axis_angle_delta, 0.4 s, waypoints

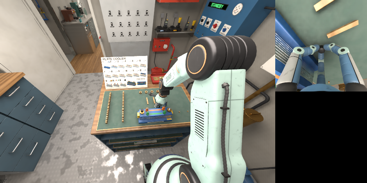R 444 -7 26, 0 0 -100, 55 -83 1, 13, tips 0 -14 145, 14 8 146, -12 7 146. Base. Head -5 49. Camera 46 204 680, 66 -5 -75, -8 -100 0

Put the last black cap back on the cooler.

position: 0.0 0.0 5.1; gripper: 0.0; thumb: 0.0 1.1 -0.6; index: -1.5 -0.9 -0.8; middle: 1.5 -0.8 -0.9
base: 0.0 0.0 0.0
